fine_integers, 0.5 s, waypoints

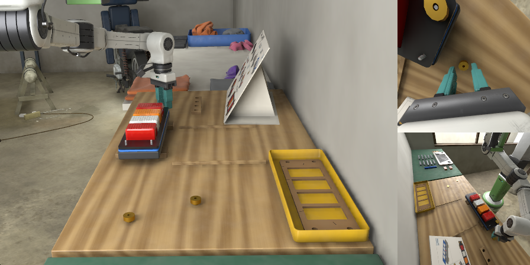R 475 630 45, 0 0 -100, -79 61 -1, 36. Base. Camera 937 -939 533, -20 92 -35, 98 20 -3
47474,62986,4527,-13822,28186,-97,3578,0,0,0

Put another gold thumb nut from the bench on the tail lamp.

47467,62944,1848,-13770,28205,53,3578,7,-7,-1
